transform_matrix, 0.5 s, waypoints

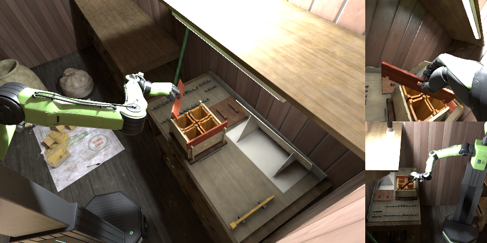R 310 -654 295, 0 -52 -85, -30 -82 50, 5, tips 15 37 124, 23 56 125, 6 57 125, -10 38 58. Base. Camera -423 -621 1054, 60 -4 -80, -17 -98 -8
matrix: 0.955 -0.298 0.001 0.310 -0.254 -0.815 -0.521 -0.654 0.156 0.497 -0.854 0.295; gripper: 0.005; thumb: 0.015 0.037 0.124; index: 0.023 0.056 0.125; middle: 0.006 0.057 0.125; ring: -0.010 0.038 0.058
base: 0.000 0.000 0.000

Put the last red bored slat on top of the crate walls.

matrix: 0.955 -0.298 0.001 0.309 -0.253 -0.814 -0.523 -0.655 0.157 0.499 -0.852 0.295; gripper: 0.000; thumb: 0.016 0.045 0.121; index: 0.023 0.053 0.123; middle: 0.006 0.053 0.123
base: -0.004 0.000 0.016
